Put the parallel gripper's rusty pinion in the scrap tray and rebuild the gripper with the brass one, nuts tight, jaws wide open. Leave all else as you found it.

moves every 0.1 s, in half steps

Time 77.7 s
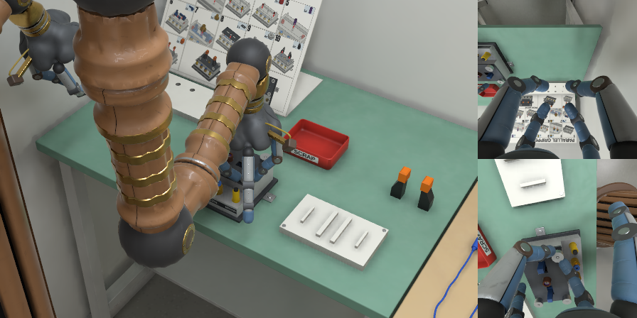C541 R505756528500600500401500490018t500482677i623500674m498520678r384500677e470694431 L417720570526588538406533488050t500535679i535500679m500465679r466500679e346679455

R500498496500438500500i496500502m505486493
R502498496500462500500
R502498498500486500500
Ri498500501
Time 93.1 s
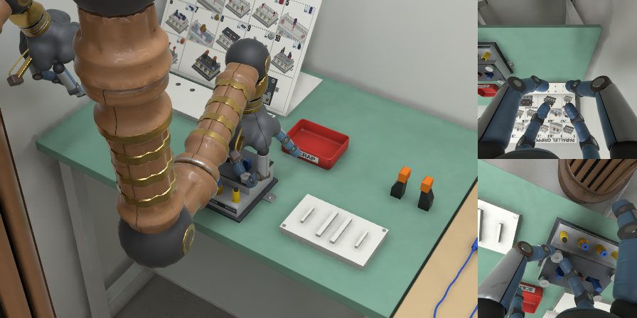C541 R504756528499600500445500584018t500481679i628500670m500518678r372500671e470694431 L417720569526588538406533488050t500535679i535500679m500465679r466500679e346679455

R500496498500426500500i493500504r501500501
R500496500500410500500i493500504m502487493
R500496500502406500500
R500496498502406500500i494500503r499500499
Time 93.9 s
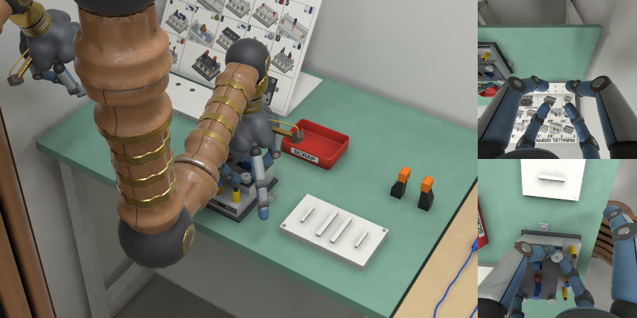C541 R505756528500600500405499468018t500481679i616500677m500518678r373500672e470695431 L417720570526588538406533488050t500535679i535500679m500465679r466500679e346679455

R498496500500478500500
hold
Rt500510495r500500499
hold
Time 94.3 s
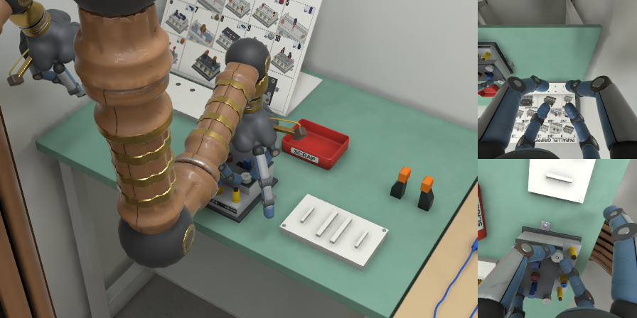C541 R505756528500600500407499462018t500481679i616500677m501518678r375500673e470694431 L417720569526588538406533488050t500535679i535500679m500465679r466500679e346678455

Rt500506497m500492496r499500499
Rt500501499m500499499r500500501
Rt500499500m500501500r500500501
Rt500499500m500501500
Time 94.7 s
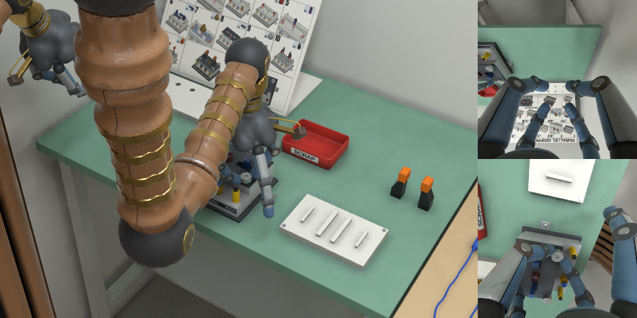C541 R504755528500600500407500463021t500479679i616500677m501520679r374500673e470694431 L417720569526588538406533488050t500535679i535500679m500465679r466500679e346678455

R500498498t500498500m500502500
Rt500498499m500502499
Rt500496500i510500495m500505500r494500496
Ri517500491
Ri517500490r487500490
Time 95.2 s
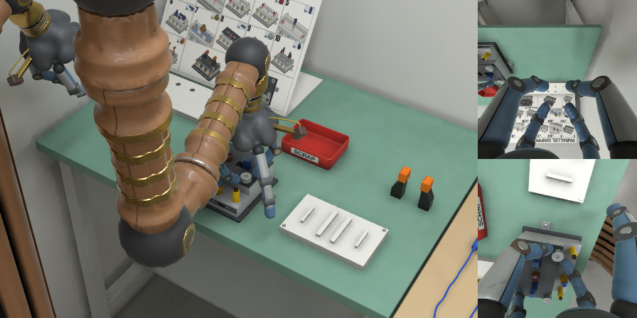C541 R505755528500600500407499463029t500475679i624500673m501524679r372500672e470694431 L417720570526588538406533488050t500535679i535500679m500465679r466500679e346679455

Rt500499500i516500489m499502500r489500492
Ri513500490
Ri510500493r493500495
R498498498500508500500i506500495r495500496
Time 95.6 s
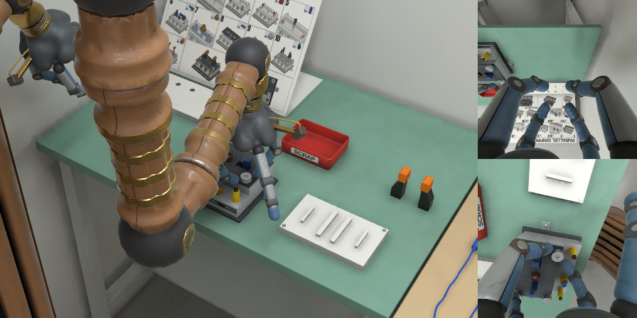C541 R505755528500600500407499463032t500474679i642500660m500526679r362500665e470694431 L417720570526588538406533488050t500535679i535500679m500465679r466500679e346679455

R498498498500526500500i503500497r495500496
R498498498500550500500r495500496
R500500498500574500500i503500497r495500495
R500500498500588500500i503500498r496500496
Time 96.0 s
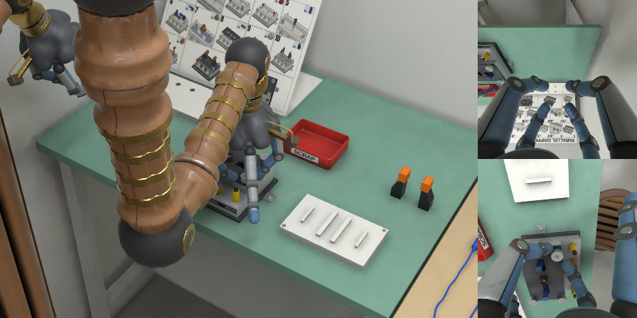C541 R504755528500600500401499490032t500474679i641500662m500526679r358500661e470694431 L417720570526588538406533488050t500535679i535500679m500465679r466500679e346679455

R500500498500594500500
R500500498500596500500i505500496
R500500498500594500500
R498500498500586500500
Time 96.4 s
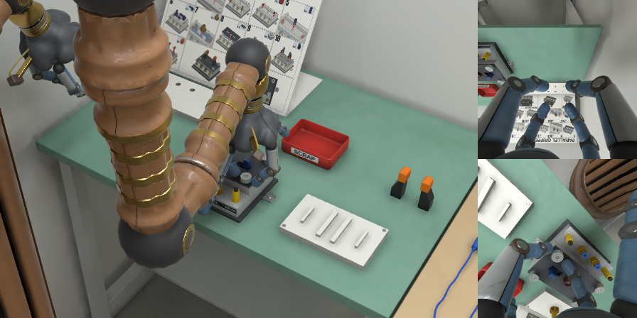C541 R505756528499600500424500565032t500474679i645500659m500526679r354500657e470694431 L417720570526588538406533488050t500535679i535500679m500465679r466500679e346679455

R498500498500568500500i502500498
R500500498500546500500
R500500498500522500500
hold
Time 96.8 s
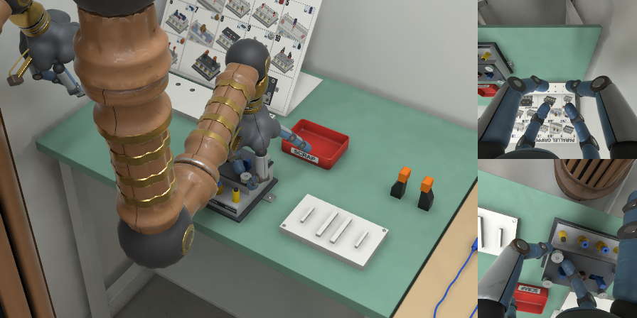C541 R505756528500600500453500588032t500474679i644500659m500526679r354500657e470695431 L417720570526588538406533488050t500535679i535500679m500465679r466500679e346679455

hold
Rt500502500i502500498m500499500
Rt500505500m500496500
Rt500505500
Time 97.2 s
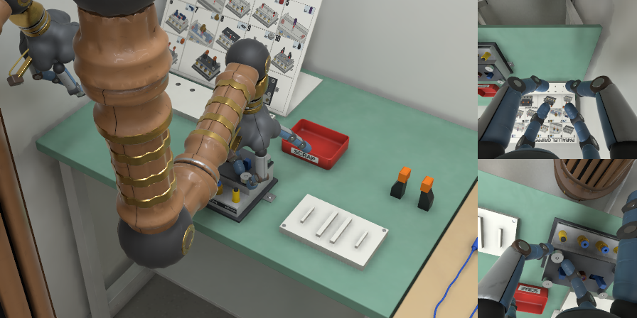C541 R505756528500600500454500589027t500478679i644500660m500524679r354500657e470694431 L417720570526588538406533488050t500535679i535500679m500465679r466500679e346679455

Rt500505500m500495500
Rt500504500m500495500
Rt500501499m500499499
Rt500504497i501500499m500495497r502500502
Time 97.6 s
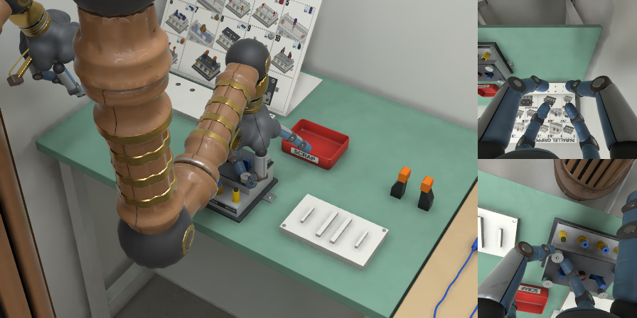C541 R505756528500600500453500589022t500480679i643500660m500521679r354500657e470694431 L417720570526588538406533488050t500535679i535500679m500465679r466500679e346679455

Rt500508495i497500502m500490494r507500506
Rt500510495i493500506m500487493r508500506
Ri492500506r508500506
Ri494500504r508500506
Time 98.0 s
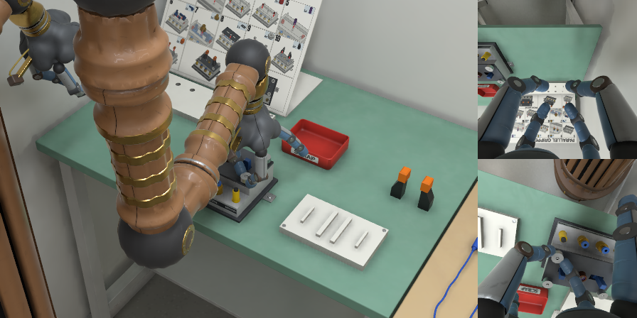C541 R505756528500600500453500589019t500481678i635500667m500520678r362500664e470695431 L417720570526588538406533488050t500535679i535500679m500465679r466500679e346679455

Ri495500503r508500505
R500496500500498500500i493500504r508500505
R500496500500484500500i492500505r508500505
R498496500500464500500i492500505r508500505
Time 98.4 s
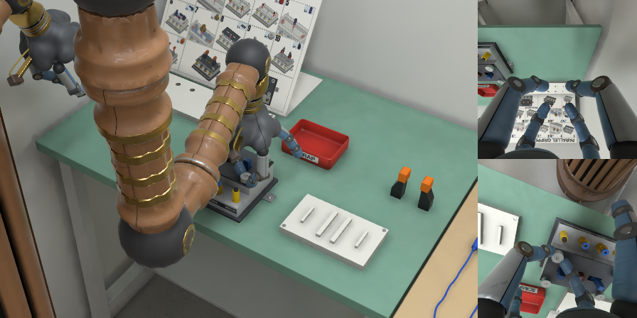C541 R505756528499600500446500584019t500481678i626500672m500520678r373500671e470694431 L417720570526588538406533488050t500535679i535500679m500465679r466500679e346679455

R498496500500438500500t500509495i493500504r508500505
R498496500502416500500i496500502m501488494r509500504
R498496500502406500500m502488494r508500504
R498496500500404500500t500510495i498500501
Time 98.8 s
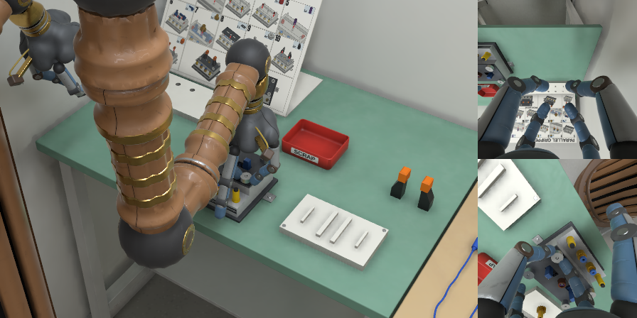C541 R505756528499600500410500544018t500481678i621500675m499519678r382500676e470694431 L417720569526588538406533488050t500535679i535500679m500465679r466500679e346679455

R498496500500404500500
R498496500502406500500
R498496500502420500500
R498496498500442500500
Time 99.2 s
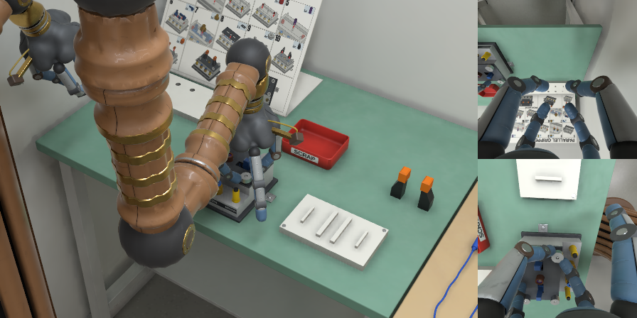C541 R505756528499600500404499472018t500481678i620500676m500519678r384500677e470694431 L417720570526588538406533488050t500535679i535500679m500465679r466500679e346679455

R498496498500468498500
R498496500500488498500
hold
hold
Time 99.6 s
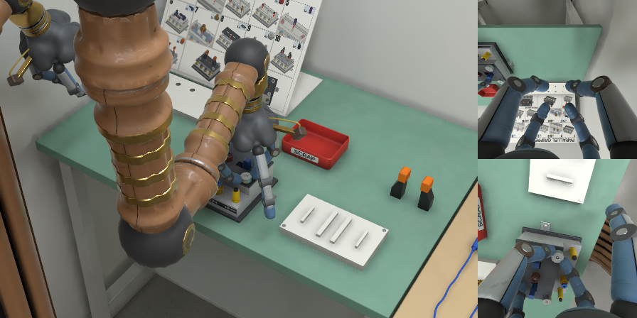C541 R505756528500600499407500462018t500482678i619500676m500519678r384500677e470694431 L417720570526588538406533488050t500535679i535500679m500465679r466500679e346678455

R498496498t500506497i499500500m501493496
Rt500501499i499500500m500499499
Rt500499500i501500500m500501500
Rt500499500i501500500m500501500
Rt500498500m500502500
Rt500498500m500503500
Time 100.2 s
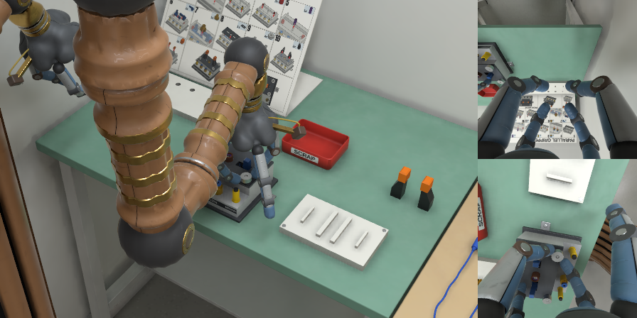C541 R505755528500600499407500463023t500479679i620500676m500522678r384500677e470694431 L417720570526588538406533488050t500535679i535500679m500465679r466500679e346678455

Rt500497499m500503500
Rt500497500i507500496r491500496
Rt500497500i514500491m500502500r481500490
Ri515500490r477500486
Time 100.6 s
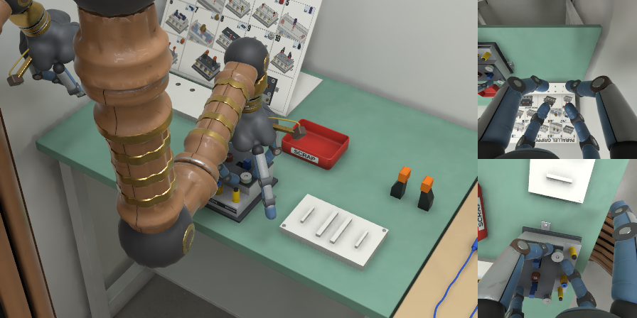C541 R505756528500600499407500463029t500475679i626500673m500524678r375500673e470694431 L417720570526588538406533488050t500535679i535500679m500465679r466500679e346679455

Ri515500489r482500487
Ri513500490m500501501
R498498498500508500500i510500492r493500494
R500498498500526500500r495500496
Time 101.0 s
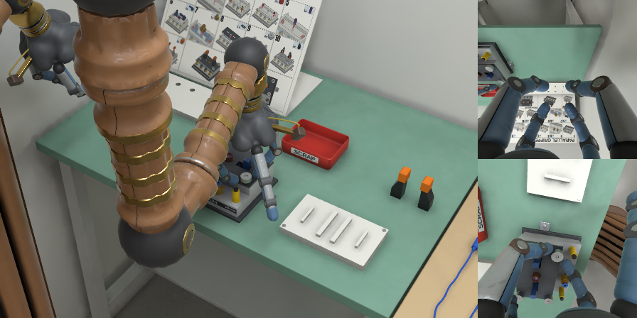C541 R504755528500600499405500468032t500475679i643500659m500526679r357500660e470694431 L417720570526588538406533488050t500535679i535500679m500465679r466500679e346679455

R500500498500548500500i503500497
R500500498500574500500
R498500498502590500500
R498498498502594500500i501500500
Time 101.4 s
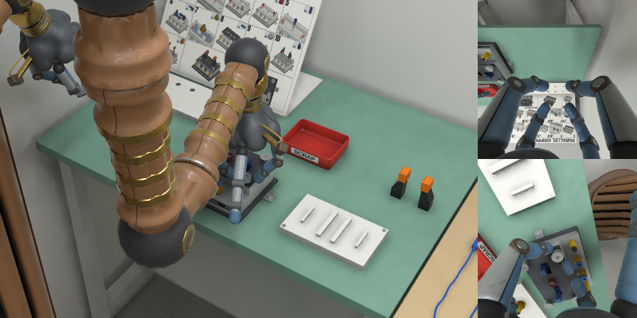C541 R505756528500600500403500525032t500475679i645500657m500526679r354500658e470694431 L417720570526588538406533488050t500535679i535500679m500465679r466500679e346679455

R500498498500594502500
R500500500500594502500
R500500500500588500500
R498500498500568500500
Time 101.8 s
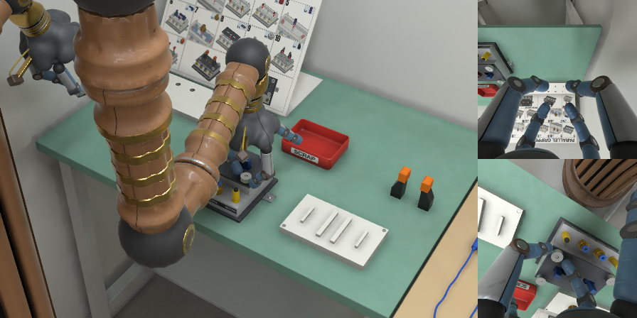C541 R505756529500600500441500581032t500475679i646500657m500526679r354500658e470694431 L417720570526588538406533488050t500535679i535500679m500465679r466500679e346679455

R498500498500544500500
R500500498500522500500
R500498498
hold
hold
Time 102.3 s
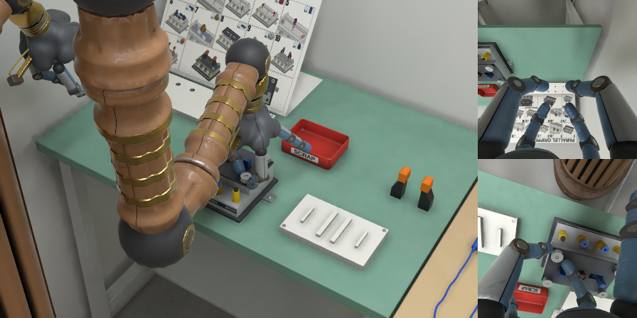C541 R505756528499600500454500589032t500475679i646500658m500526679r354500658e470694431 L417720570526588538406533488050t500535679i535500679m500465679r466500679e346679455

Rt500504500m500495500
Rt500505500m500494500
Rt500505500m500494500
Rm500498499
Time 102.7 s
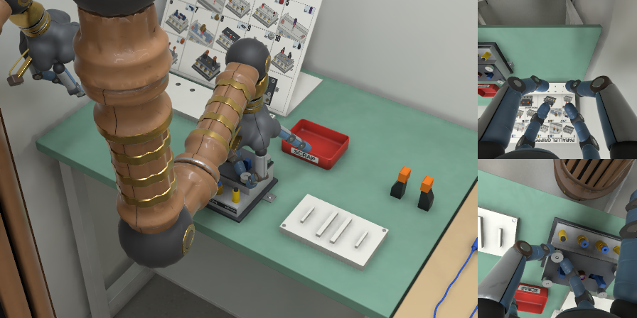C541 R505756528499600500454500589022t500479679i646500658m500521679r354500658e470694431 L417720570526588538406533488050t500535679i535500679m500465679r466500679e346679455

Rt500503498i499500501m500495497r501500501
Rt500506496i496500504m500490494r504500504
Rt500509494i491500507m500485492r508500507
Rt500509495i491500507m500487493r509500507
Ri492500506r508500507
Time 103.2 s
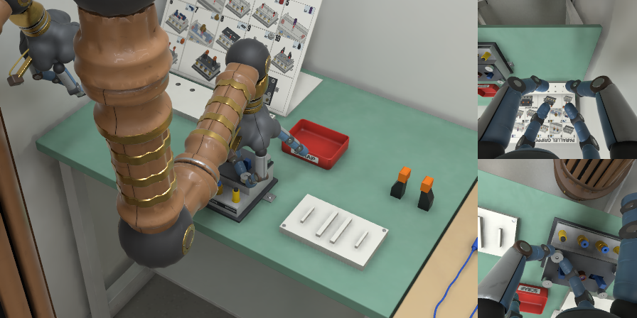C541 R505756528499600500453500589019t500480678i637500665m500519678r363500665e470694431 L417720570526588538406533488050t500535679i535500679m500465679r466500679e346679455

Ri492500506r508500506
Ri492500505r508500505
Ri492500505r508500505
R500498498500492500500i492500505r506500504
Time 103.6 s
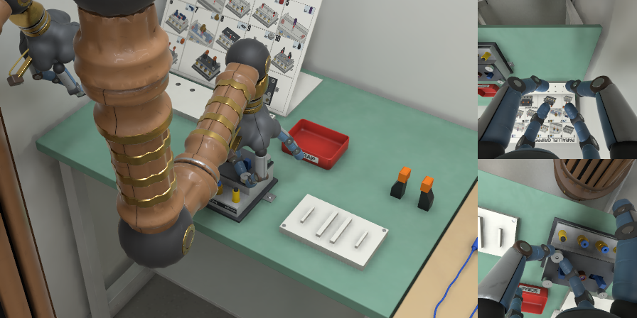C541 R505756528499600500453500589019t500480678i629500671m500519678r372500671e470694431 L417720570526588538406533488050t500535679i535500679m500465679r466500679e346679455

R500496498500474500500i492500505r507500504
R500496498500450500500
R500496498500426500500i496500502r503500501
R500496498500410500500m501488494r503500501
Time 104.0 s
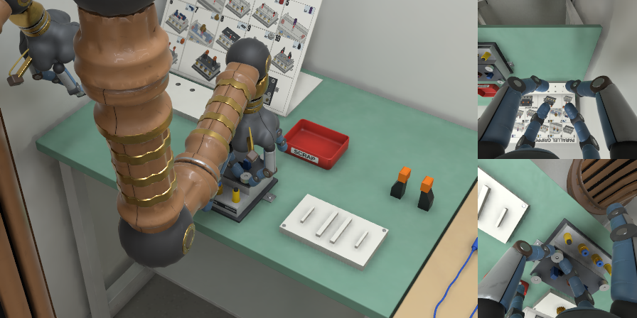C541 R505756528499600499419500559019t500480678i620500675m499519678r378500675e470694431 L417720570526588538406533488050t500535679i535500679m500465679r466500679e346679455

R498496498502406500500
R498496498502406500500i498500501r504500502
R498496498500404498500r505500502
R498494498500412498500
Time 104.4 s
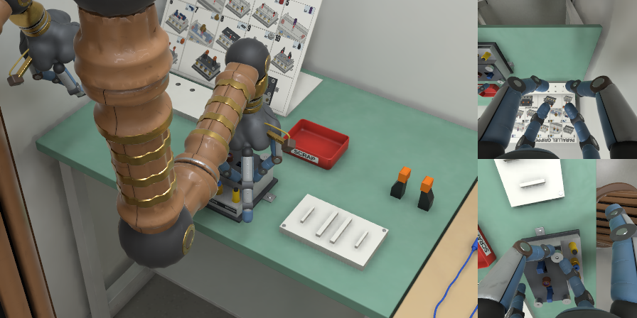C541 R505756528500600499400500490019t500480678i619500676m499519678r383500677e470694431 L417720570526588538406533488050t500535679i535500679m500465679r466500679e346679455

R498494498500432500500
R498494498500454500500
R498494498500478500500
hold
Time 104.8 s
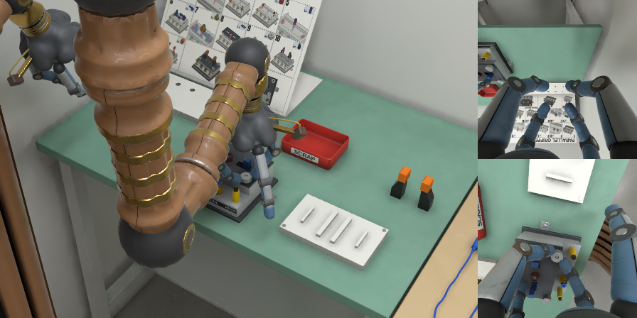C541 R505756528500600499407499462019t500480678i619500676m499519678r385500677e470695431 L417720570526588538406533488050t500535679i535500679m500465679r466500679e346678455

hold
Rt500508496m502489494
Rt500503499m501495498
Rt500499500m500501500
hold
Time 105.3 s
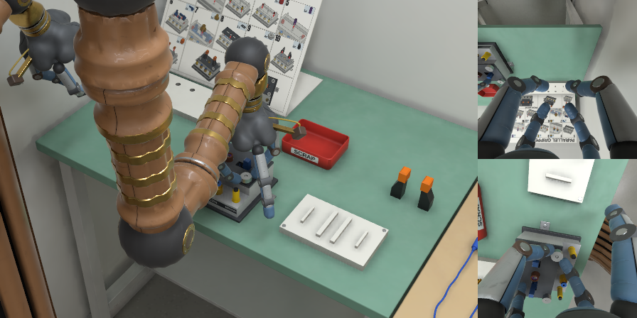C541 R504755528500600499407500463022t500478679i619500676m500520679r385500677e470694431 L417720570526588538406533488050t500535679i535500679m500465679r466500679e346678455

Rt500499499m500502499
R500500498t500498499m500502499
Rt500497500m500503500
Ri503500498m500504500r496500498
